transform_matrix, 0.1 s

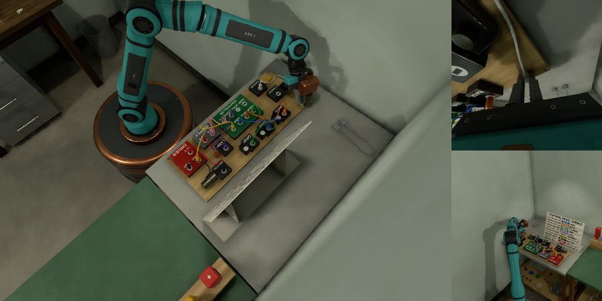R 610 612 18, 51 -11 -86, 21 98 0, 11. Camera 1059 23 1019, -39 18 -90, 55 84 -7
matrix: -0.838 0.208 0.505 0.610 0.179 0.978 -0.106 0.612 -0.516 0.001 -0.857 0.018; gripper: 0.011

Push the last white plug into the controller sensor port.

matrix: -0.837 0.207 0.506 0.609 0.179 0.978 -0.105 0.611 -0.516 0.003 -0.856 0.024; gripper: 0.000
